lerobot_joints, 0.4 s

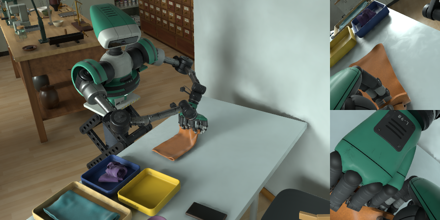R joints 68 15 -73 81 77 -60 -29, 482 110 56, 0 0 -100, 8 100 0, 3, tips 16 42 123, 22 62 127, 4 60 126, -13 52 122, -27 54 109. L joints 46 57 -54 112 94 -66 -55, 393 127 54, -1 -3 -100, 8 100 -3, 0, tips 17 -44 122, 22 -57 125, 4 -59 125, -13 -53 122, -28 -54 110. Torso joints 230. Base. Camera 1377 -1274 1075, -55 69 -47, 80 60 -6
{"right_j1.pos": 67.6, "right_j2.pos": 15.0, "right_j3.pos": -72.8, "right_j4.pos": 80.7, "right_j5.pos": 76.8, "right_j6.pos": -59.5, "right_j7.pos": -29.3, "right_grip.pos": 4, "right_thumb_x.pos": 16.4, "right_thumb_y.pos": 42.4, "right_thumb_z.pos": 122.6, "right_index_x.pos": 21.5, "right_index_y.pos": 61.5, "right_index_z.pos": 126.7, "right_middle_x.pos": 3.9, "right_middle_y.pos": 60.0, "right_middle_z.pos": 126.2, "right_ring_x.pos": -12.9, "right_ring_y.pos": 51.8, "right_ring_z.pos": 121.6, "right_little_x.pos": -27.3, "right_little_y.pos": 53.8, "right_little_z.pos": 109.1, "left_j1.pos": 46.1, "left_j2.pos": 57.4, "left_j3.pos": -54.1, "left_j4.pos": 112.2, "left_j5.pos": 94.2, "left_j6.pos": -65.7, "left_j7.pos": -55.4, "left_grip.pos": 0, "left_thumb_x.pos": 16.9, "left_thumb_y.pos": -43.8, "left_thumb_z.pos": 121.7, "left_index_x.pos": 21.7, "left_index_y.pos": -57.4, "left_index_z.pos": 124.9, "left_middle_x.pos": 4.4, "left_middle_y.pos": -59.1, "left_middle_z.pos": 125.4, "left_ring_x.pos": -13.1, "left_ring_y.pos": -52.7, "left_ring_z.pos": 122.4, "left_little_x.pos": -27.5, "left_little_y.pos": -53.9, "left_little_z.pos": 109.5, "t1.pos": 229.9, "forward.pos": 0.0, "left.pos": 0.0, "turn_left.pos": 0.0}

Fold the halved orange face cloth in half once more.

{"right_j1.pos": 66.7, "right_j2.pos": 13.1, "right_j3.pos": -73.4, "right_j4.pos": 77.8, "right_j5.pos": 76.1, "right_j6.pos": -58.1, "right_j7.pos": -30.5, "right_grip.pos": 0, "right_thumb_x.pos": 18.5, "right_thumb_y.pos": 63.4, "right_thumb_z.pos": 112.0, "right_index_x.pos": 20.3, "right_index_y.pos": 42.9, "right_index_z.pos": 119.7, "right_middle_x.pos": 4.6, "right_middle_y.pos": 49.4, "right_middle_z.pos": 121.2, "right_ring_x.pos": -12.9, "right_ring_y.pos": 51.7, "right_ring_z.pos": 121.6, "right_little_x.pos": -27.3, "right_little_y.pos": 53.7, "right_little_z.pos": 109.1, "left_j1.pos": 44.8, "left_j2.pos": 58.0, "left_j3.pos": -54.1, "left_j4.pos": 110.8, "left_j5.pos": 94.5, "left_j6.pos": -64.9, "left_j7.pos": -58.0, "left_grip.pos": 0, "left_thumb_x.pos": 18.5, "left_thumb_y.pos": -63.3, "left_thumb_z.pos": 112.0, "left_index_x.pos": 20.0, "left_index_y.pos": -43.7, "left_index_z.pos": 119.3, "left_middle_x.pos": 4.7, "left_middle_y.pos": -50.1, "left_middle_z.pos": 121.4, "left_ring_x.pos": -13.0, "left_ring_y.pos": -52.8, "left_ring_z.pos": 122.0, "left_little_x.pos": -27.5, "left_little_y.pos": -53.8, "left_little_z.pos": 109.5, "t1.pos": 229.9, "forward.pos": 0.2, "left.pos": 0.0, "turn_left.pos": 0.0}
